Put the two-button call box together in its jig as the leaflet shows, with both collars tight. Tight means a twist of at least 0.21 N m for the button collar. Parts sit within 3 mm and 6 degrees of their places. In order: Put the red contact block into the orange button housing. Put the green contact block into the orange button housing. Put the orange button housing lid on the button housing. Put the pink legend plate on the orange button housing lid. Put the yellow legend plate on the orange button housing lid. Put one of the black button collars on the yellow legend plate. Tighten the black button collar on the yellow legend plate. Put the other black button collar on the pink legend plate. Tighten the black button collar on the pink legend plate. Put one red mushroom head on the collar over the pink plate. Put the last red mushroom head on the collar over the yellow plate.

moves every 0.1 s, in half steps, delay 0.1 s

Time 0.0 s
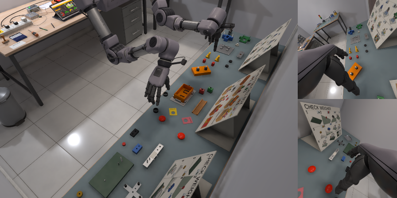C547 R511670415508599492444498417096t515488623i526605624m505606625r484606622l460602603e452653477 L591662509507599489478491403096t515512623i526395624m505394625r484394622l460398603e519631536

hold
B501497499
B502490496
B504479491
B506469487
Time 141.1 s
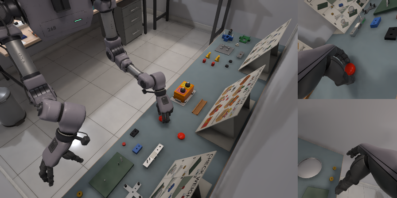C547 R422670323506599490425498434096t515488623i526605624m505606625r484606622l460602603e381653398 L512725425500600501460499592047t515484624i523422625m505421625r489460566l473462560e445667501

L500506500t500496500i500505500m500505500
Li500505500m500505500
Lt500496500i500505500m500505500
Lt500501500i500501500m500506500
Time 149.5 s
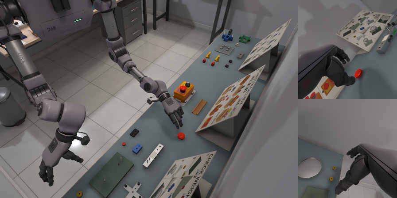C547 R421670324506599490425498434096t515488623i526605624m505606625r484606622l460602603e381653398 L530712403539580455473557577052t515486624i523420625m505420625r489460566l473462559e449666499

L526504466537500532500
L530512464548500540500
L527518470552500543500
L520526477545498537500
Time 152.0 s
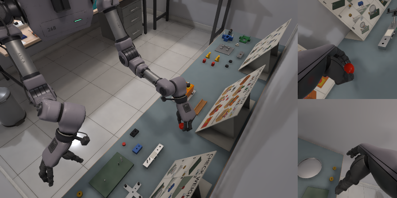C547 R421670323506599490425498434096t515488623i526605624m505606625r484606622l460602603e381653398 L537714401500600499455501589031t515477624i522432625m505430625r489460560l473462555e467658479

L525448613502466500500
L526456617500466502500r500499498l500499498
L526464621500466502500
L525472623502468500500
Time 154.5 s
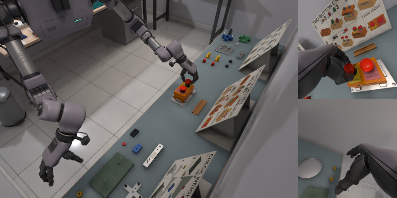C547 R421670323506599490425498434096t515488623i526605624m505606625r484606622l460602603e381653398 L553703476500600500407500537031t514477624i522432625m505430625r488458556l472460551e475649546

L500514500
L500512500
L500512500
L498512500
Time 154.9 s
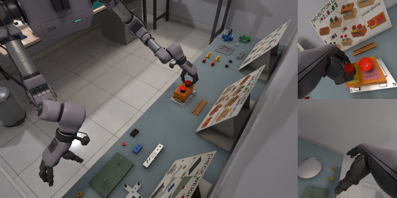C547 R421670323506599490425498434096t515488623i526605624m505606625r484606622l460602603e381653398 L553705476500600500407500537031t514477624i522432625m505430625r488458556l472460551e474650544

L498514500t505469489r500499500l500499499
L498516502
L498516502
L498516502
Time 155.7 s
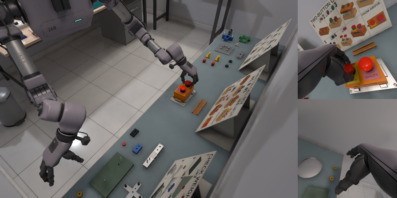C547 R422670324506599490425498434096t515488623i526605624m505606625r484606622l460602603e381653398 L554707476501600500407501537031t515478624i522433625m505432624r488457556l472460550e473651543

Lm500514495
hold
L498504500
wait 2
L498502502
L498502502502500502500
L498502502
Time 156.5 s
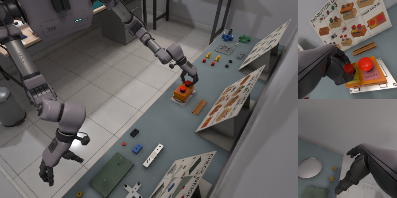C547 R422670323506599490425498434096t515488623i526605624m505606625r484606622l460602603e381653398 L553706476501600500407501537031t515478624i522433625m505431625r488457556l472460550e474650544

hold
hold
Lt502477494i499511497m500511496
L498502502500498500500t501493499i500503499m500503499
Lt500501500i500499500m500499500
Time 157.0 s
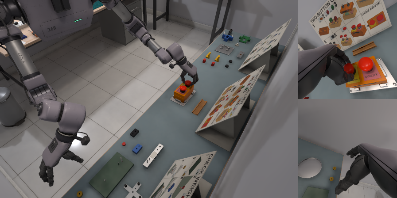C547 R422670323506599490425498434096t515488623i526605624m505606625r484606622l460602603e381653398 L553706476500600500407500537031t515478624i522432625m505431625r488457556l472460550e474650544

hold
Lt500501500
L498498500i500499500m500499500
L498486500t500503500i500497500m500497500
L498466500t500506500i501492500m500493500r500501503l500501503
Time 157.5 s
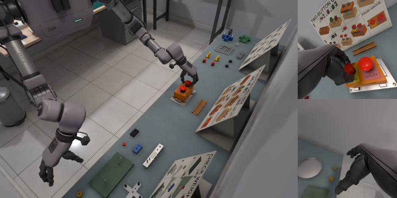C547 R422670323506599490425498434096t515488623i526605624m505606625r484606622l460602603e381653398 L553706476500600500407500536036t515480624i523430625m505429625r488457556l472460550e474650544

L489434504499502496500t500506500i501490500m500490500r500503506l500501504
L474412508496500485500t500499500i500498500m500498500r500503507l500501505
L440412519493500467500t500501500i500498500m500498500r500502506l500501505
L411426523486500449500t500504500i500497500m500497500r500500504l500501504
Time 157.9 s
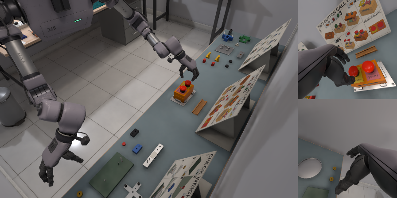C547 R422670323506599490425498434096t515488623i526605624m505606625r484606622l460602603e381653398 L551694477505600499407505536049t515485624i523421626m505420625r489460561l472461554e477643553

L399450523483500443500t500507500i501493500m500493500l500501503
L407472522484500445500m500495500r500500502l500501502
L425490517487502453500r500500501
L443502513491502468500
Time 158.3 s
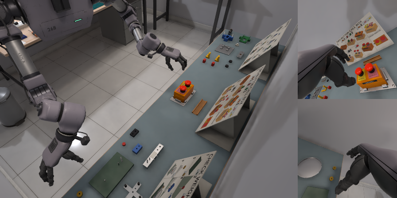C547 R421670323506599491425498434096t515488623i526605624m505606625r484606622l460602603e381653398 L534681481542590490416543533058t515489624i524417626m505416625r489460565l473462559e458638567

L467508507495502483500
L486506502
hold
hold
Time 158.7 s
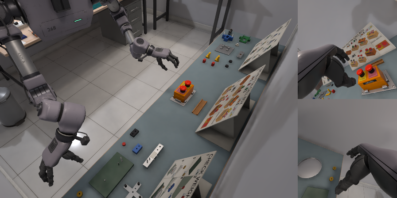C547 R421670323506599490425498434096t515488623i526605624m505606625r484606622l460602603e381653398 L526681483556582486424557532060t515490624i524416626m505415625r489460566l473462559e446639569

hold
hold
hold
hold
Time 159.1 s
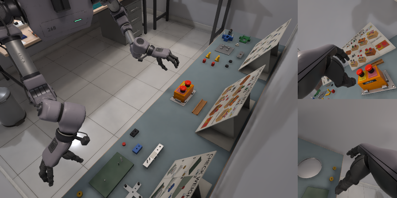C547 R421670323506599490425498434096t515488623i526605624m505606625r484606622l460602603e381653398 L526681483555582486424557532060t515490624i524416626m505415625r489460566l473462559e446638569

hold
hold
hold
hold
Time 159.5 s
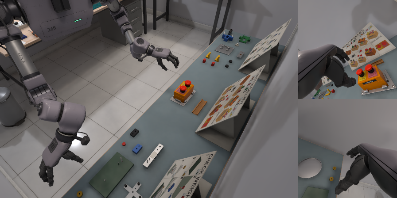C547 R421670323506599490425498434096t515488623i526605624m505606625r484606622l460602603e381653398 L526681483555582486424557532060t515490624i524416626m505415625r489460566l473462559e446638569

done
